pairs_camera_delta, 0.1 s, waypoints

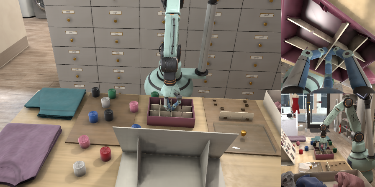R 156 76 1349, 8 85 52, -99 1 13, 1, tips 0 -10 145, 6 5 144, -6 5 144. Base. Camera 822, -1 -85 -52

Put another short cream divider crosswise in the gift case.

position x=+0 y=-1 z=+0 rotation rx=-0.2 ry=-0.7 rz=-0.5 grip=-1 thumb thumb_x=+0 thumb_y=+4 thumb_z=-2 index index_x=-4 index_y=-3 index_z=-3 middle middle_x=+5 middle_y=-3 middle_z=-3
